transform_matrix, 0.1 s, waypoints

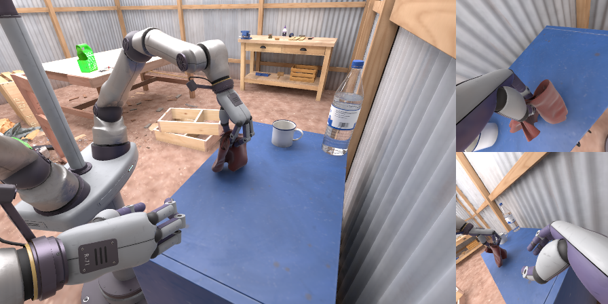R 492 -394 168, -4 88 -48, 100 8 5, 35, tips 16 26 137, 25 77 137, 6 77 137, -14 78 134. L 586 -54 111, -15 10 -98, -81 56 18, 0, tips 11 -49 135, 23 -58 139, 5 -71 138, -14 -74 134. Camera 658 -655 463, -11 83 -54, 99 12 -2
right matrix: -0.083 0.996 -0.043 0.492 0.475 0.077 0.876 -0.394 0.876 0.052 -0.480 0.168; gripper: 0.035; thumb: 0.016 0.026 0.137; index: 0.025 0.077 0.137; middle: 0.006 0.077 0.137; ring: -0.014 0.078 0.134
left matrix: -0.569 -0.809 -0.146 0.586 -0.822 0.561 0.098 -0.054 0.002 0.176 -0.984 0.111; gripper: 0.000; thumb: 0.011 -0.049 0.135; index: 0.023 -0.058 0.139; middle: 0.005 -0.071 0.138; ring: -0.014 -0.074 0.134

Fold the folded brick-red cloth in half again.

right matrix: -0.076 0.996 -0.048 0.492 0.470 0.078 0.879 -0.393 0.880 0.044 -0.474 0.167; index: 0.024 0.077 0.137; middle: 0.005 0.077 0.137
left matrix: -0.569 -0.810 -0.143 0.594 -0.823 0.560 0.097 -0.059 0.002 0.173 -0.985 0.103; thumb: 0.021 -0.078 0.120; index: 0.021 -0.033 0.127; middle: 0.005 -0.070 0.138
